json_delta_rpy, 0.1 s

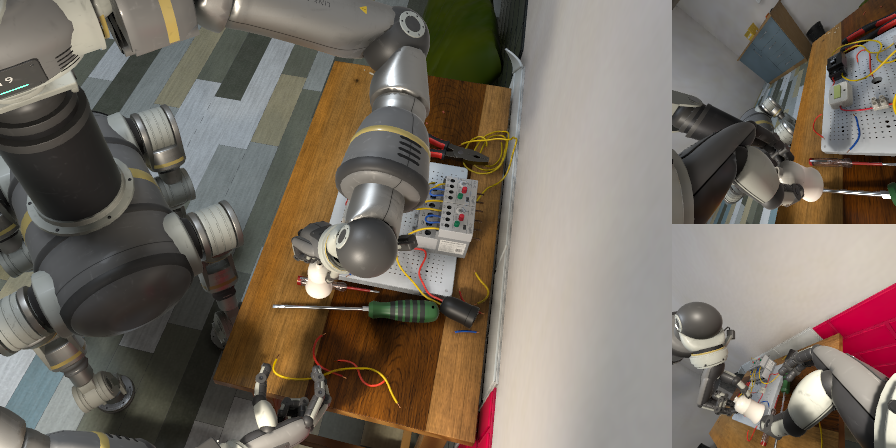R 601 153 711, -84 54 -8, 54 82 -18, 52, tips 13 7 104, 20 71 105, 6 72 105, -8 34 55, -18 33 50. L 465 278 690, -3 -12 -99, 100 -1 -3, 27, tips 12 -15 104, 20 -53 105, 6 -56 105, -9 -36 47, -19 -35 43. Camera 880 56 1445, -50 30 -81, 52 86 0

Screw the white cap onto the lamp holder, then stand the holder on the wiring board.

{"left": {"position": {"x": -13.5, "y": 14.6, "z": -1.3}, "rotation": {"roll": 1.1, "pitch": -0.7, "yaw": -4.1}, "grip": 0.14}}
